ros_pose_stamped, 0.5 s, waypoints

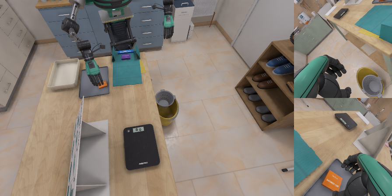R 655 -284 947, 0 0 -100, 100 4 0, 63, tips 15 8 125, 21 86 125, 4 86 126, -13 87 122, -28 88 109. L 441 281 997, 0 0 -100, -94 34 0, 36, tips 15 -21 124, 21 -72 125, 4 -72 125, -13 -73 122, -28 -75 110. Base. Camera 1352 -198 1657, -52 18 -83, 35 94 -2
right_pose: {position: {x: 0.6553, y: -0.2838, z: 0.9466}, orientation: {x: 0.694, y: 0.720, z: 0.002, w: 0.000}}
right_gripper: {position: 0.0633}
right_thumb: {thumb_x: 0.0149, thumb_y: 0.0079, thumb_z: 0.1245}
right_index: {index_x: 0.0210, index_y: 0.0860, index_z: 0.1254}
right_middle: {middle_x: 0.0040, middle_y: 0.0863, middle_z: 0.1258}
right_ring: {ring_x: -0.0129, ring_y: 0.0870, ring_z: 0.1218}
right_little: {little_x: -0.0276, little_y: 0.0877, little_z: 0.1093}
left_pose: {position: {x: 0.4411, y: 0.2809, z: 0.9970}, orientation: {x: -0.573, y: 0.819, z: 0.000, w: 0.001}}
left_gripper: {position: 0.0361}
left_thumb: {thumb_x: 0.0147, thumb_y: -0.0211, thumb_z: 0.1238}
left_index: {index_x: 0.0215, index_y: -0.0723, index_z: 0.1254}
left_middle: {middle_x: 0.0038, middle_y: -0.0721, middle_z: 0.1250}
left_ring: {ring_x: -0.0126, ring_y: -0.0729, ring_z: 0.1217}
left_little: {little_x: -0.0279, little_y: -0.0751, little_z: 0.1096}
base: {forward: 0.0000, left: 0.0000, turn_left: 0.000}

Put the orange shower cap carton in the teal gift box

right_pose: {position: {x: 0.6581, y: -0.2825, z: 0.8967}, orientation: {x: 0.694, y: 0.720, z: 0.003, w: 0.001}}
right_gripper: {position: 0.0697}
right_thumb: {thumb_x: 0.0149, thumb_y: 0.0047, thumb_z: 0.1244}
right_index: {index_x: 0.0210, index_y: 0.0888, index_z: 0.1253}
right_middle: {middle_x: 0.0040, middle_y: 0.0892, middle_z: 0.1257}
right_ring: {ring_x: -0.0129, ring_y: 0.0897, ring_z: 0.1217}
right_little: {little_x: -0.0274, little_y: 0.0916, little_z: 0.1083}
left_pose: {position: {x: 0.4412, y: 0.2810, z: 0.9969}, orientation: {x: -0.573, y: 0.819, z: 0.000, w: 0.001}}
left_gripper: {position: 0.0370}
left_thumb: {thumb_x: 0.0147, thumb_y: -0.0209, thumb_z: 0.1238}
left_middle: {middle_x: 0.0038, middle_y: -0.0722, middle_z: 0.1250}
left_ring: {ring_x: -0.0126, ring_y: -0.0730, ring_z: 0.1217}
left_little: {little_x: -0.0279, little_y: -0.0752, little_z: 0.1096}
base: {forward: 0.0001, left: -0.0001, turn_left: 0.000}
